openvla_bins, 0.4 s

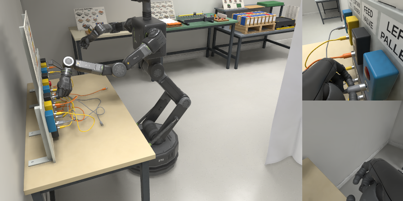R -555 -414 2111, -37 93 4, -73 -32 61, 12, tips 17 28 106, 17 66 108, 7 44 74, -10 40 66, -21 39 60. L -547 -13 1528, -44 87 22, -45 -43 78, 2, tips 16 -34 106, 19 -56 109, 7 -45 63, -10 -43 56, -22 -42 51. Base. Camera 880, -2 -88 -48

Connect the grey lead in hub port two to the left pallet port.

128 128 128 128 128 128 33 128 128 128 128 128 128 128 128 128 128 128 128 128 128 128 126 129 127 128 127 127 0 128 128 128 128 128 128 128 128 128 128 128 128 128 128 128 128 128 128
